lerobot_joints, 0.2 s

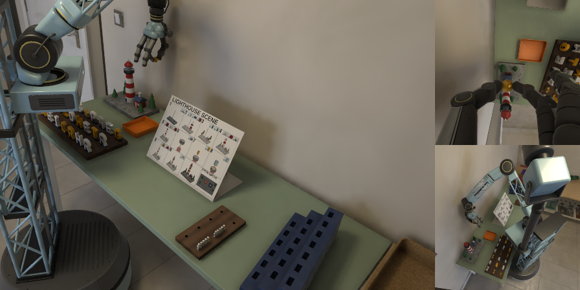R joints 3 45 63 112 -47 54 -132, 493 422 343, -3 4 -100, -82 -58 0, 19, tips 0 -23 176, 30 94 176, 0 20 178, -30 95 176. Torso joints 640. Base. Camera 331 -1312 951, 24 81 -54, 97 -24 8
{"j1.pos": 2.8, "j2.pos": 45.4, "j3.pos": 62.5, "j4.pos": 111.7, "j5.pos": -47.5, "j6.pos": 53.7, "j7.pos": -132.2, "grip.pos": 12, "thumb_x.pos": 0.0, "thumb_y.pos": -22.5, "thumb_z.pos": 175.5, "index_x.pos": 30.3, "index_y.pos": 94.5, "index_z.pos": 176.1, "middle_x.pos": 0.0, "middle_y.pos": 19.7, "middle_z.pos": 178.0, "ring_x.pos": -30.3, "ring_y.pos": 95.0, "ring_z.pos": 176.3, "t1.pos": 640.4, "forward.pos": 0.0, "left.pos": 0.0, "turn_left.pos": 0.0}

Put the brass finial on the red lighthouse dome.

{"j1.pos": -4.0, "j2.pos": 46.5, "j3.pos": 63.0, "j4.pos": 109.6, "j5.pos": -48.7, "j6.pos": 55.5, "j7.pos": -133.2, "grip.pos": 3, "thumb_x.pos": 0.0, "thumb_y.pos": -16.5, "thumb_z.pos": 173.1, "index_x.pos": 30.3, "index_y.pos": 94.3, "index_z.pos": 176.1, "middle_x.pos": 0.0, "middle_y.pos": 8.8, "middle_z.pos": 174.4, "ring_x.pos": -30.3, "ring_y.pos": 94.9, "ring_z.pos": 176.4, "t1.pos": 640.4, "forward.pos": 0.0, "left.pos": 0.1, "turn_left.pos": 0.0}
